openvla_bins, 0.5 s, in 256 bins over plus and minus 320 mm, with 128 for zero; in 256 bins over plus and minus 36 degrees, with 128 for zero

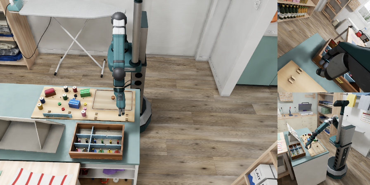R -104 117 1283, -6 68 73, 6 74 -67, 13, tips 15 33 124, 21 61 125, 4 61 125. Base. Camera 1133, 6 -68 -73

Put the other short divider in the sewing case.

128 128 128 128 128 128 34 128 128 128 128 128 128 128 128 128 189 128 125
